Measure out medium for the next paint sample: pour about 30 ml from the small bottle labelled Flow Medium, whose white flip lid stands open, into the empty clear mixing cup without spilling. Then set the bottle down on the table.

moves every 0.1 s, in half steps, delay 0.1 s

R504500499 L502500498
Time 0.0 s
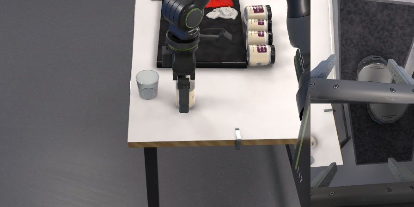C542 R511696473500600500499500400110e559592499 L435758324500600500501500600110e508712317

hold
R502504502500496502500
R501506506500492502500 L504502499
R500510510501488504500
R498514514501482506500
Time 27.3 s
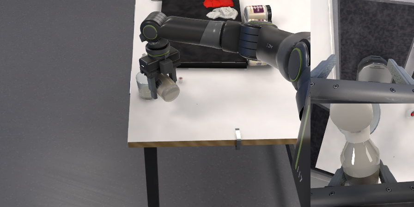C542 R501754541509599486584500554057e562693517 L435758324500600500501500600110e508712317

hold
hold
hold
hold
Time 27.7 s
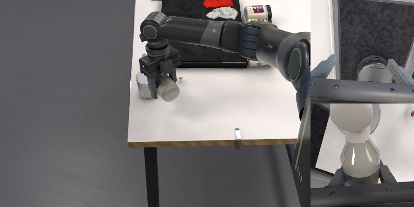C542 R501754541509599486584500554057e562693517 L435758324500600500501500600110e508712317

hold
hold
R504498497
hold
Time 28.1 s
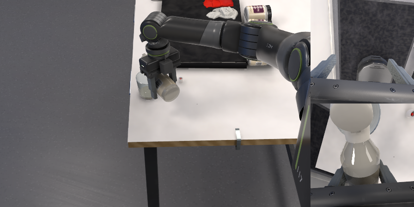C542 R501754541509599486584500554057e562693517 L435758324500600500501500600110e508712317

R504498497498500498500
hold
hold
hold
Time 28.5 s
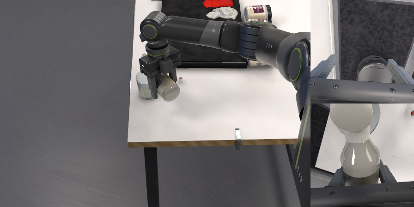C542 R501754541510598485584500554057e562693517 L435758324500600500501500600110e508712317

R503496495
hold
hold
hold
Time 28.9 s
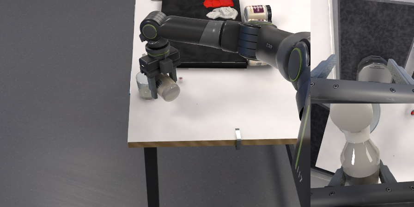C542 R501754541510598485584500554057e562693517 L435758324500600500501500600110e508712317

hold
hold
hold
hold
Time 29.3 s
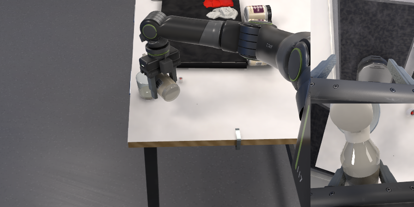C542 R501754541510598485584500554057e562693517 L435758324500600500501500600110e508712317

hold
hold
hold
hold
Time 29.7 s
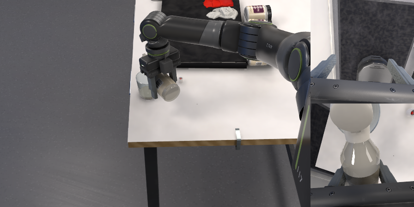C542 R501754541510598485584500554057e562693517 L435758324500600500501500600110e508712317

hold
hold
hold
hold
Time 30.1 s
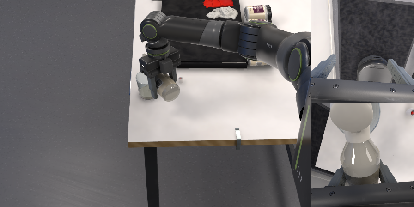C542 R501754541510598485584500554057e562693517 L435758324500600500501500600110e508712317

hold
hold
hold
hold
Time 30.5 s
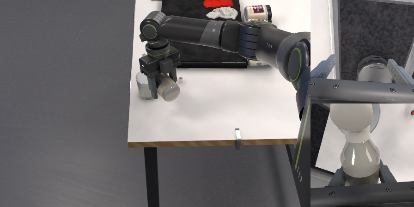C542 R501754541510598485584500554057e562693517 L435758324500600500501500600110e508712317

hold
hold
hold
hold
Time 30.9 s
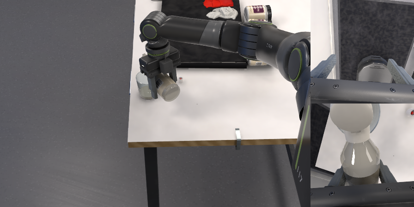C542 R501754541510598485584500554057e562693517 L435758324500600500501500600110e508712317

hold
hold
hold
hold
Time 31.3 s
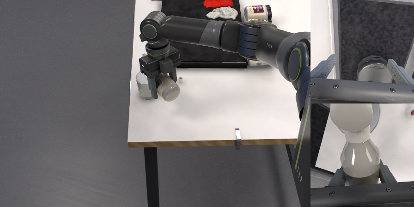C542 R501754541510598485584500554057e562693517 L435758324500600500501500600110e508712317

hold
hold
hold
hold
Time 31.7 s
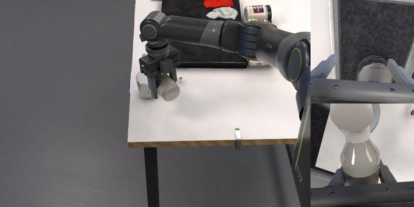C542 R501754541510598485584500554057e562693517 L435758324500600500501500600110e508712317

hold
hold
hold
hold
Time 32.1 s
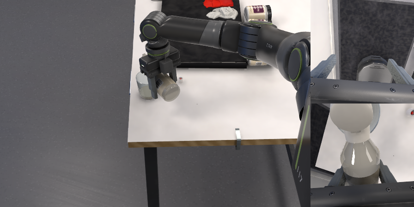C542 R501754541510598485584500554057e562693517 L435758324500600500501500600110e508712317

hold
hold
hold
hold
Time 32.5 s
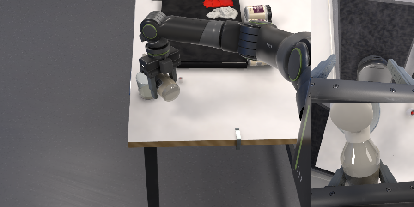C542 R501754541510598485584500554057e562693517 L435758324500600500501500600110e508712317

hold
hold
hold
hold
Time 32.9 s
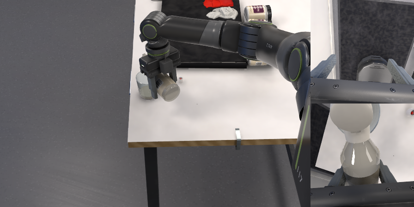C542 R501754541510598485584500554057e562693517 L435758324500600500501500600110e508712317

hold
hold
hold
hold
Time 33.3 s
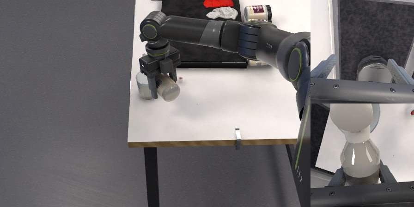C542 R501754541510598485584500554057e562693517 L435758324500600500501500600110e508712317

hold
hold
hold
hold
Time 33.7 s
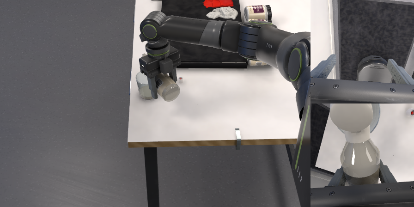C542 R501754541510598485584500554057e562693517 L435758324500600500501500600110e508712317

hold
hold
hold
hold
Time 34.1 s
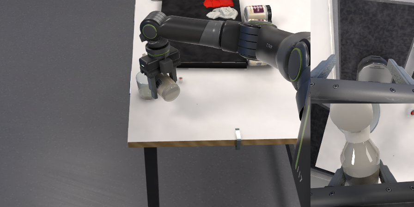C542 R501754541510598485584500554057e562693517 L435758324500600500501500600110e508712317

hold
hold
hold
hold
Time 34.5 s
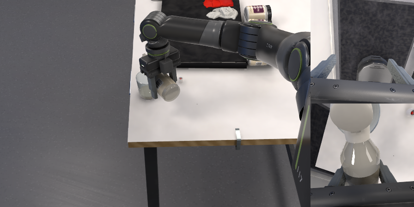C542 R501754541510598485584500554057e562693517 L435758324500600500501500600110e508712317

hold
hold
hold
hold
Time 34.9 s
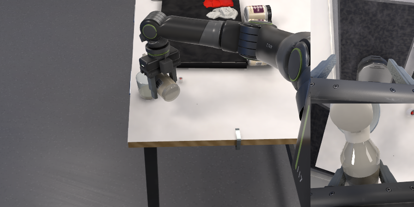C542 R501754541510598485584500554057e562693517 L435758324500600500501500600110e508712317

hold
hold
hold
hold
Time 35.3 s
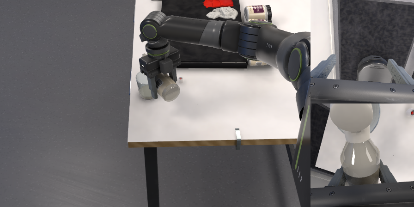C542 R501754541510598485584500554057e562693517 L435758324500600500501500600110e508712317

hold
hold
hold
hold
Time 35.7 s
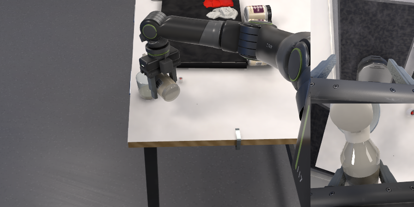C542 R501754541510598485584500554057e562693517 L435758324500600500501500600110e508712317

hold
hold
hold
hold
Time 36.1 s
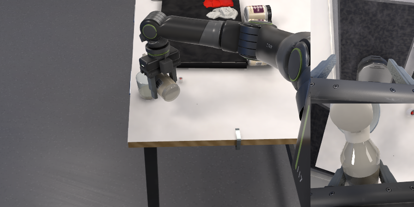C542 R501754541510598485584500554057e562693517 L435758324500600500501500600110e508712317

hold
hold
hold
hold
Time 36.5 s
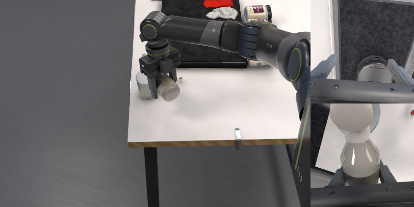C542 R501754541510598485584500554057e562693517 L435758324500600500501500600110e508712317

hold
hold
hold
hold
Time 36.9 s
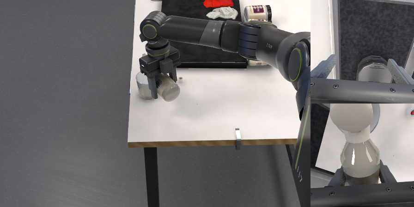C542 R501754541510598485584500554057e562693517 L435758324500600500501500600110e508712317

hold
hold
hold
hold
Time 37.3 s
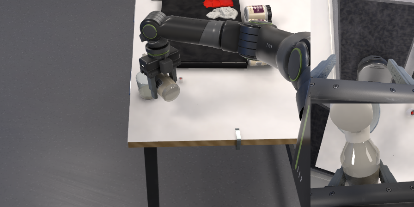C542 R501754541510598485584500554057e562693517 L435758324500600500501500600110e508712317

hold
hold
hold
hold
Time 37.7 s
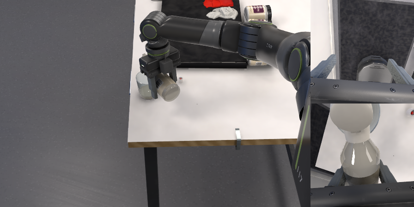C542 R501754541510598485584500554057e562693517 L435758324500600500501500600110e508712317

hold
hold
hold
hold
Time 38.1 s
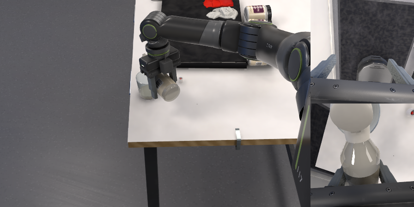C542 R501754541510598485584500554057e562693517 L435758324500600500501500600110e508712317

hold
hold
hold
hold
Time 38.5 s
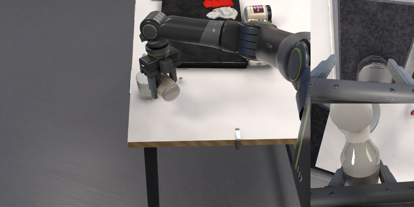C542 R501754541510598485584500554057e562693517 L435758324500600500501500600110e508712317

hold
hold
hold
hold
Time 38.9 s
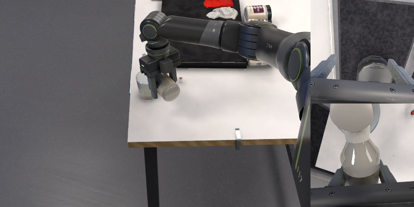C542 R501754541510598485584500554057e562693517 L435758324500600500501500600110e508712317

R502498498498500500500
R502498498498500498500
R504498497
hold
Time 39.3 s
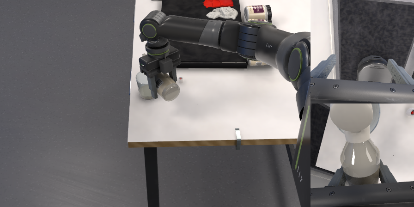C542 R501754541510598483584500554057e561693517 L435758324500600500501500600110e508712317

hold
hold
hold
hold
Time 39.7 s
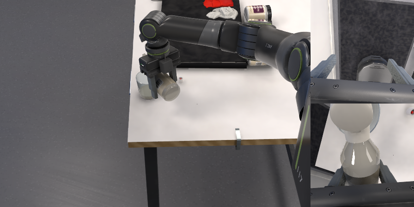C542 R501754541511598483584500554057e561693517 L435758324500600500501500600110e508712317

hold
hold
hold
hold
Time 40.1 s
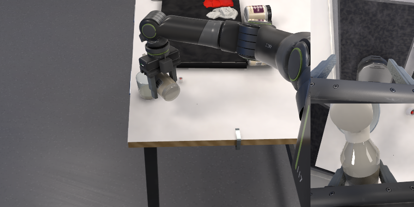C542 R501754541511598484584500554057e561693517 L435758324500600500501500600110e508712317

hold
hold
hold
hold
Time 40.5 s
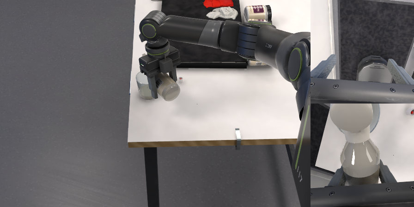C542 R501754541511598484584500554057e561693517 L435758324500600500501500600110e508712317

hold
hold
hold
hold
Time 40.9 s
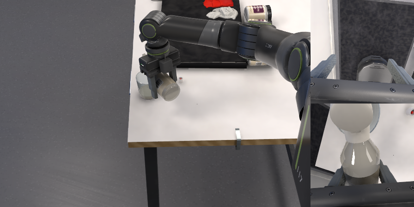C542 R501754541511598484584500554057e561693517 L435758324500600500501500600110e508712317

hold
hold
hold
hold
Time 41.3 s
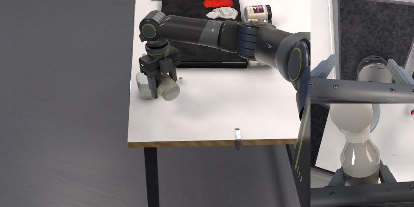C542 R501754541511598484584500554057e561693517 L435758324500600500501500600110e508712317

hold
hold
R502500498
R502502498502500502500
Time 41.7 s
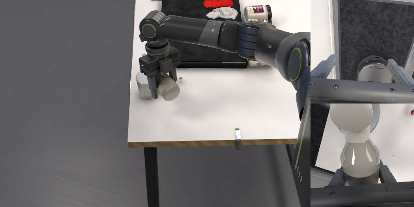C542 R501754541511598484584500554057e561693517 L435758324500600500501500600110e508712317

R500502498507500505500
R500502500509500507500
R502502500511500506500
R502500500511500506500
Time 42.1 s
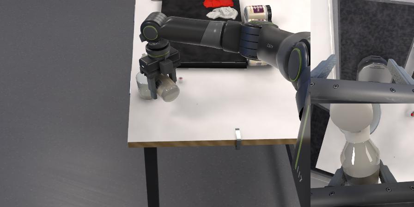C542 R501754541508599488584500554057e563693517 L435758324500600500501500600110e508712317

R502500502511500508500
R500500502514500510500
R500498502513500508500
R500498502511500508500
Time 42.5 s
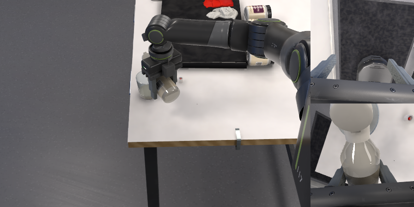C542 R500755542502600497584500554057e569692518 L435758324500600500501500600110e508712317

R500498500511500506500
R502498498509500507500
R502498498507500505500
R502500500
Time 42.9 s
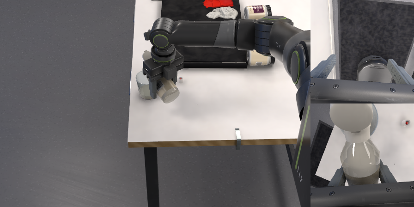C542 R500754542496600505584500554057e572691519 L435758324500600500501500600110e508712317

R500500500502500502500
hold
R504498497
hold
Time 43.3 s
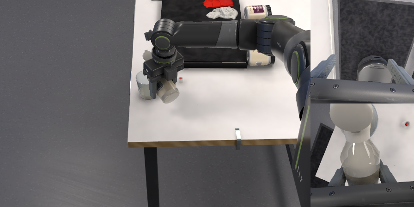C542 R500755543495600507584500554057e573691519 L435758324500600500501500600110e508712317

hold
hold
hold
hold
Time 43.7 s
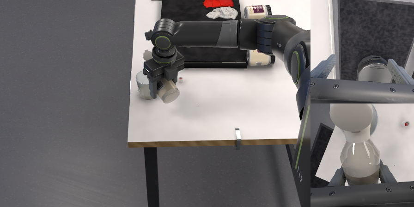C542 R500754543495600507584500554057e573691519 L435758324500600500501500600110e508712317

hold
R502498498502500502500
R502498498505500503500
R502498498507500503500
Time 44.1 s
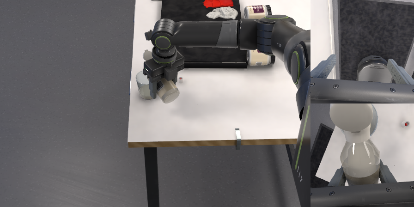C542 R500754543495600508584500554057e574690519 L435758324500600500501500600110e508712317

R502496500507500505500
R500496500509500507500
R500496502511500508500
R500496502513500508500
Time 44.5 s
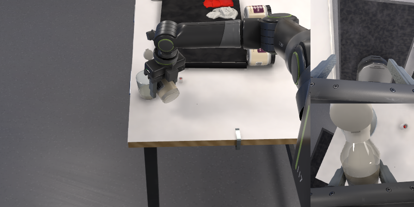C542 R500754543491599514584500554057e576690520 L435758324500600500501500600110e508712317

R500496502515500508500
R500496500516500510500
R500494500516500512500
R500492502518500511500
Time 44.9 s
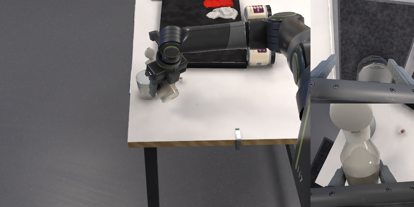C542 R499753544485596524584500554057e580689520 L435758324500600500501500600110e508712317

R500494502518500511500
R500494502518500511500
R498494502520500513500
R500494502520500513500
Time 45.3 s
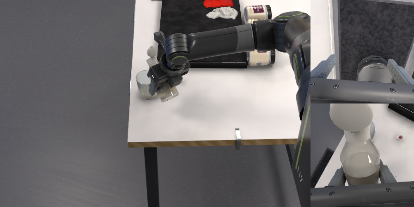C542 R498752545477590537584500554057e584689520 L435758324500600500501500600110e508712317

R501492504520500513500
R503494504522500513500
R505494503522500515500
R507494503522500515500
